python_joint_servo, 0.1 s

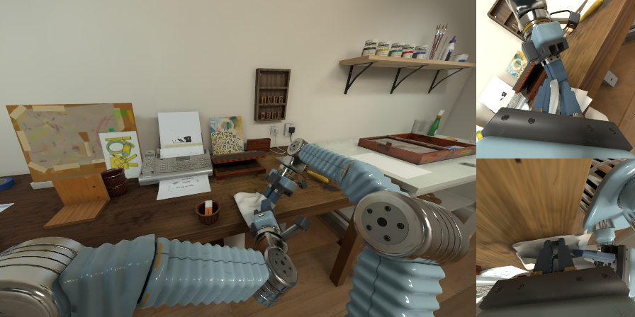R joints 5 11 -3 81 16 94 -104, 462 -247 19, -8 59 -81, -99 -13 0, 14. L joints -43 31 31 114 58 -63 55, 420 -236 47, 89 -43 -12, -29 -35 -89, 23. Torso joints 250. Camera 61 -28 390, 88 -26 -40, -29 -96 0
right.servo_j([0.088, 0.197, -0.056, 1.419, 0.273, 1.642, -1.822])
right.gripper.move(0.014)
left.servo_j([-0.744, 0.550, 0.540, 1.995, 1.008, -1.108, 0.968])
left.gripper.move(0.023)
torso.move(0.250)

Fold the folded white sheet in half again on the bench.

right.servo_j([0.087, 0.198, -0.056, 1.420, 0.272, 1.640, -1.822])
left.servo_j([-0.745, 0.552, 0.540, 1.993, 1.009, -1.108, 0.967])
left.gripper.move(0.015)
